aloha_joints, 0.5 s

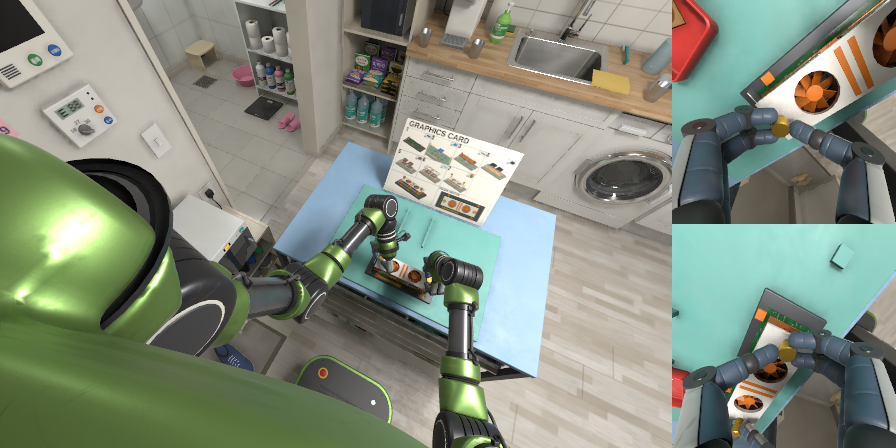R joints -14 1 91 15 -55 157, 520 -89 74, -1 0 -100, -84 -53 1, 9, tips 0 -14 129, 12 13 131, -12 13 131. L joints -11 18 69 35 -108 62, 516 76 73, 1 -1 -100, -69 -72 0, 9, tips 0 13 129, 12 -14 131, -12 -12 130. Torso joints 817. Base. Camera 96 32 948, 47 24 -85, 46 -89 0
[-0.189, 0.308, 1.213, 0.610, -1.877, 1.077, 0.07, 0.000, 0.013, 0.129, 0.012, -0.014, 0.131, -0.012, -0.012, 0.130, -0.243, 0.024, 1.581, 0.254, -0.952, 2.744, 0.07, 0.000, -0.014, 0.129, 0.012, 0.013, 0.131, -0.012, 0.013, 0.131, 0.817, 0.000, 0.000, 0.000]

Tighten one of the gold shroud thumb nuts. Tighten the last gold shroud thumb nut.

[-0.187, 0.118, 1.470, 0.634, -1.284, 1.963, 0.12, 0.000, 0.017, 0.128, 0.012, -0.017, 0.131, -0.012, -0.015, 0.130, -0.144, 0.169, 1.402, 0.693, -1.506, 1.651, 0.12, 0.000, -0.018, 0.129, 0.012, 0.016, 0.130, -0.012, 0.016, 0.130, 0.817, 0.000, 0.000, 0.000]
